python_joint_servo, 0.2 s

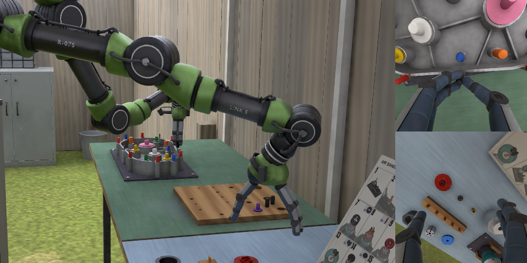R joints 3 72 3 11 -114 18, 707 -236 134, 0 -1 -100, 94 -34 0, 126, tips 0 -75 146, 12 74 147, -12 74 147. L joints 55 25 86 -21 -83 -145, 380 706 91, -1 -8 -100, -5 100 -8, 1, tips 0 10 145, 12 -8 147, -12 -7 146. Torso joints 655. Base. Camera 668 -1392 567, -10 97 -20, 99 11 3
right.servo_j([0.056, 1.265, 0.057, 0.197, -1.990, 0.309])
right.gripper.move(0.126)
right.move_thumb(0.000, -0.075, 0.146)
right.move_index(0.012, 0.074, 0.147)
right.move_middle(-0.012, 0.074, 0.147)
left.servo_j([0.960, 0.439, 1.498, -0.375, -1.440, -2.527])
left.gripper.move(0.001)
left.move_thumb(0.000, 0.010, 0.145)
left.move_index(0.012, -0.008, 0.147)
left.move_middle(-0.012, -0.007, 0.146)
torso.move(0.655)
base.move(0.000, 0.000, 0.000)

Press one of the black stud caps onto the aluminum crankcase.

right.servo_j([0.056, 1.264, 0.058, 0.198, -1.990, 0.310])
left.servo_j([0.960, 0.436, 1.487, -0.376, -1.427, -2.521])
left.gripper.move(0.000)
left.move_thumb(0.000, 0.006, 0.144)
left.move_index(0.012, -0.003, 0.145)
left.move_middle(-0.012, -0.004, 0.145)
